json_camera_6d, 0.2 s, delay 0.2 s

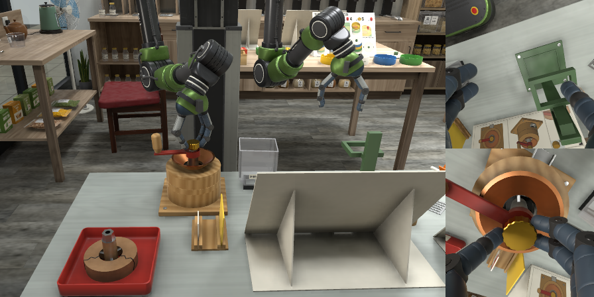R -82 -17 1051, -1 90 43, 82 -24 51, 27, tips 0 -24 145, 12 21 147, -12 20 146. L 351 -133 1129, -2 90 43, 94 17 -30, 92, tips 0 55 146, 12 -54 147, -12 -54 147. Base. Camera 1356, 1 -90 -43
{"right": {"position": [-0.082, -0.017, 1.051], "rotation": [-0.566, -0.359, 0.742, 0.824, -0.236, 0.515], "gripper": 0.027, "thumb": [0.000, -0.024, 0.145], "index": [0.012, 0.021, 0.147], "middle": [-0.012, 0.020, 0.146]}, "left": {"position": [0.351, -0.133, 1.129], "rotation": [0.346, -0.396, 0.851, 0.938, 0.168, -0.303], "gripper": 0.092, "thumb": [0.000, 0.055, 0.146], "index": [0.012, -0.054, 0.147], "middle": [-0.012, -0.054, 0.147]}, "base": [0.000, 0.000, 0.000]}

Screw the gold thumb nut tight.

{"right": {"position": [-0.082, -0.018, 1.051], "rotation": [-0.564, -0.359, 0.744, 0.826, -0.235, 0.512], "gripper": 0.036, "thumb": [0.000, -0.029, 0.146], "index": [0.012, 0.026, 0.147], "middle": [-0.012, 0.025, 0.147]}, "left": {"position": [0.351, -0.134, 1.129], "rotation": [0.346, -0.396, 0.851, 0.938, 0.168, -0.303], "gripper": 0.092, "thumb": [0.000, 0.054, 0.146], "index": [0.012, -0.054, 0.147], "middle": [-0.012, -0.054, 0.147]}, "base": [0.000, 0.000, 0.000]}
